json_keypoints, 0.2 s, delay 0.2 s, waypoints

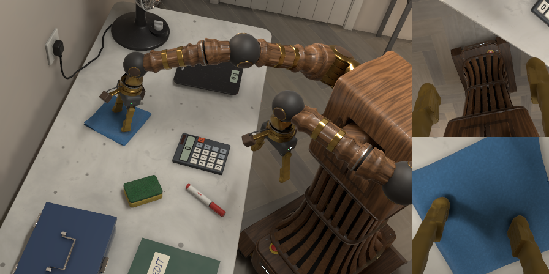R 616 -504 760, 22 -4 -97, -19 -98 0, 70. L 426 -62 920, 0 0 -100, 0 -100 0, 100. Camera 1096 444 1965, -42 -48 -77, -82 56 10
{"right": {"points": [589.7, -499.7, 877.0, 624.8, -459.9, 760.2, 608.0, -548.5, 759.9]}, "left": {"points": [425.7, -62.2, 1039.5, 425.6, -121.8, 919.4, 425.6, -1.8, 919.7]}}

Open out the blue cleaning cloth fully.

{"right": {"points": [589.1, -490.4, 876.5, 623.8, -457.5, 757.6, 580.1, -536.4, 757.2]}, "left": {"points": [425.4, -63.0, 1039.7, 425.4, -122.7, 919.5, 425.4, -2.7, 919.8]}}
